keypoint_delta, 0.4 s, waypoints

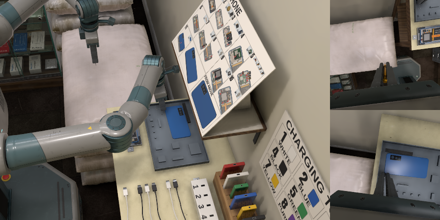R 46 1198 958, 17 98 3, 20 0 -98, 7. L -246 1079 1111, 0 100 0, 22 0 -98, 10. Base. Camera 1219, 4 79 62, 100 -5 0

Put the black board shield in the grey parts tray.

R473470486480503540497502453 L500500500498500510502500490 B500500500
